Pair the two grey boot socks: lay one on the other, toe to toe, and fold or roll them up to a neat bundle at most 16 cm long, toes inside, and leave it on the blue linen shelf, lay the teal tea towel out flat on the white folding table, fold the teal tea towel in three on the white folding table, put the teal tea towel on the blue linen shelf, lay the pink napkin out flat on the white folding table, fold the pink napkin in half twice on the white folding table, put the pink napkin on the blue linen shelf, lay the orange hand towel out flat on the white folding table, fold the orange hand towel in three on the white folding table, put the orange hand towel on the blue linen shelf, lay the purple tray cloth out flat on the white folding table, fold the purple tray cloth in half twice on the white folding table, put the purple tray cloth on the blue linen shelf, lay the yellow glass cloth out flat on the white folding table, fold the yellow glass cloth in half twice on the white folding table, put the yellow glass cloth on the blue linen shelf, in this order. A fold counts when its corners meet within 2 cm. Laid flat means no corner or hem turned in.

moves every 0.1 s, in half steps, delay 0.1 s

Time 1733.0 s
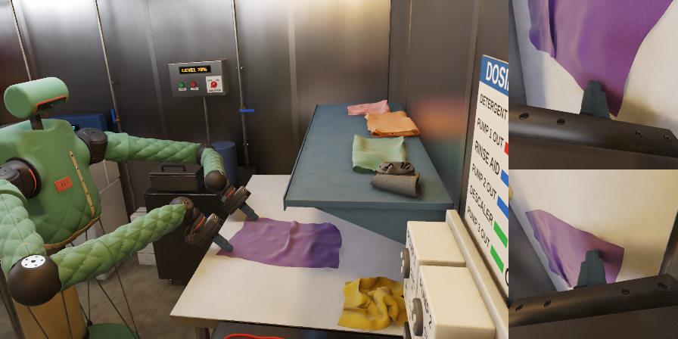C520 R466680559570571491430571507000e354631462 L488680614568570479433571520000e424651748

R482502503 L474502506
R480502504 L469502508
R479500506 L465500510
R478500507 L464500511
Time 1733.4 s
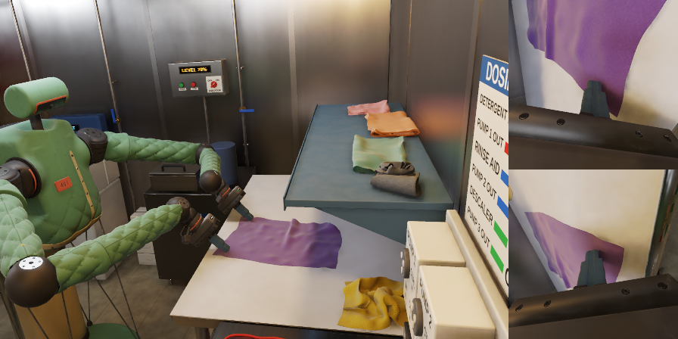C520 R463680560570571491430571507000e353632461 L482680616568570479433571520000e422652750

R475500508 L462502510
R475500508 L462500510
R476500506 L461500512
R476500506 L462500510
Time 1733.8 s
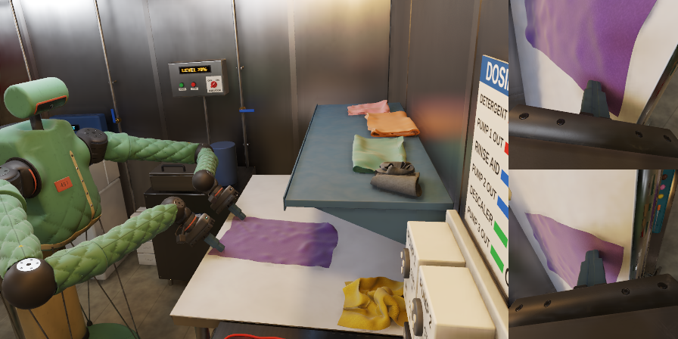C520 R458680561570571491430571507000e352632460 L475680618568570479433571520000e420652753

R474502506 L462500510
R478500505 L465500510
R479500506 L468502510
R482502506 L471502507
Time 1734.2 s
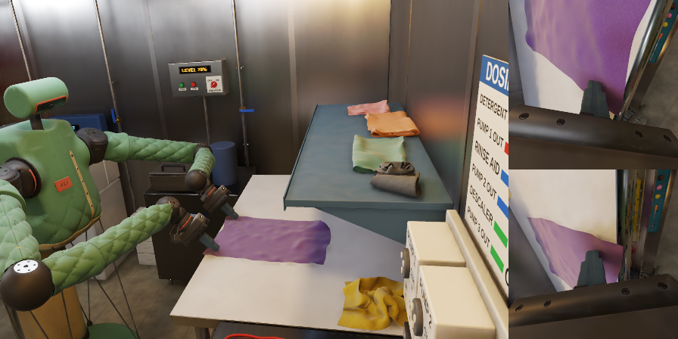C520 R454680562570571491430571507000e351633459 L467680620568570479433571520000e418653756

R485502503 L476500506
R489500501 L483500504
R490500502 L487500502
L492500501
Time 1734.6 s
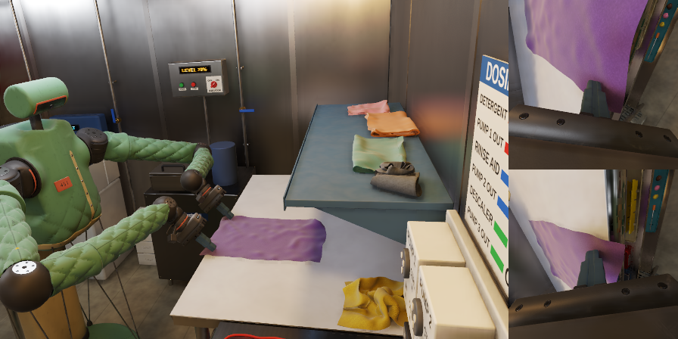C520 R451680563570571491430571507000e350633459 L463680621568570479433571520000e417653758

L494500500
hold
hold
R497492500 L496492499
R494482500 L494482500
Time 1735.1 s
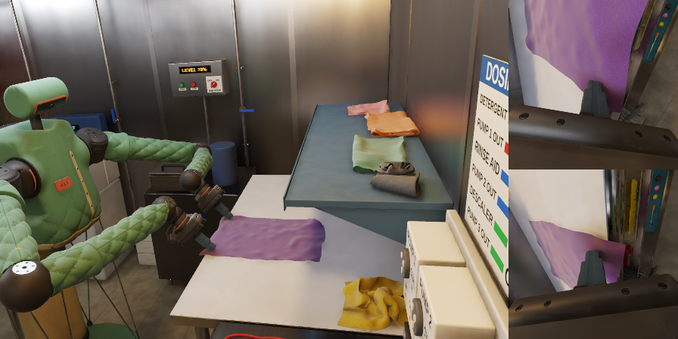C520 R451680563570571491430571507000e350633459 L463680621568570479433571520000e417653758

R493472502 L494472500
R490470502500500500514 L493468502500500500514
R485474503500502500509 L487472502500500500509
R480480504500502500524 L481478507500500500524
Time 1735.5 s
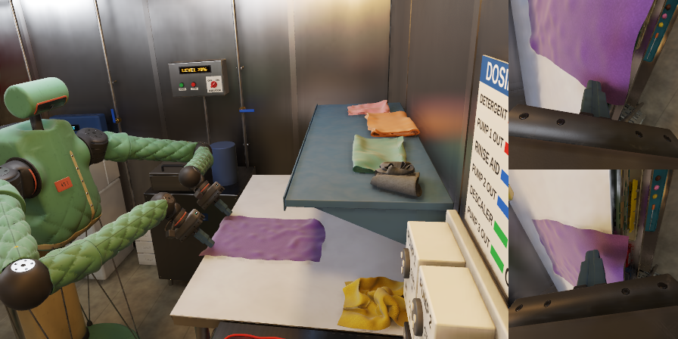C520 R450676563570571491429571507000e350631459 L462676622568571479432571520000e418651758

R472482508 L474482512500500497500
R462482510501500498536 L469484515500500497530
R458484512 L463486516500500497500
R461488512502500501518 L467488514500500497516
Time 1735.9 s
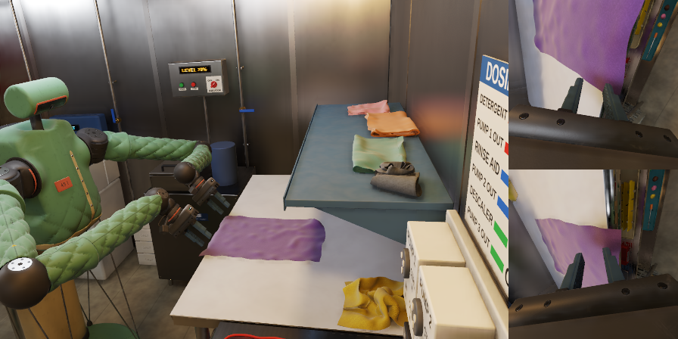C520 R444672565570571491430571508042e349630458 L457672624568570479433572520044e417650760

R471492509 L472492511
R481498507500500500513 L479496509500500500513
R489510504 L490508505
R497522500500500500511e502510501 L497520500500500500512
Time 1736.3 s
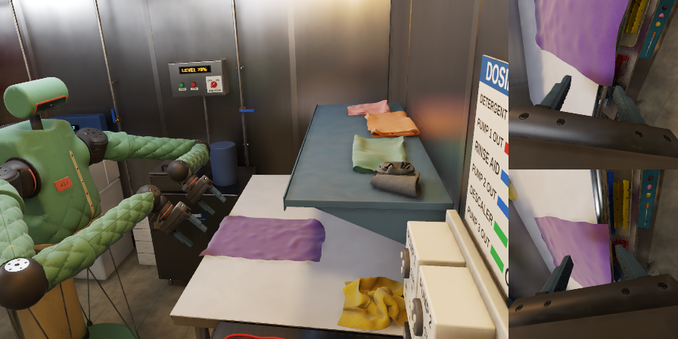C520 R438671567570571492430571508073e348631457 L451671627569569479434573520073e415650763

R503536497 L501532496
R505540497500500500506 L502538494501500498505e497516497
R505540497 L503538497
R508530497 L504530498
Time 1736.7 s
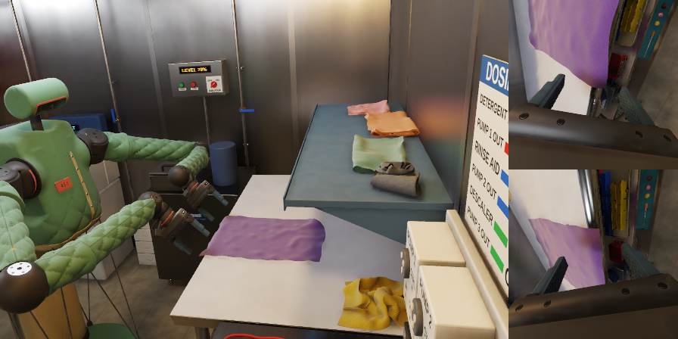C520 R438678567570571492429570508090e348634458 L451677626569569479434573520090e414653763

R512518495 L511518496498500499500
R519506490500500497500 L519506493
R526502488500500494500 L529502491498500496500
R529500488500500494500 L534500487498500493500
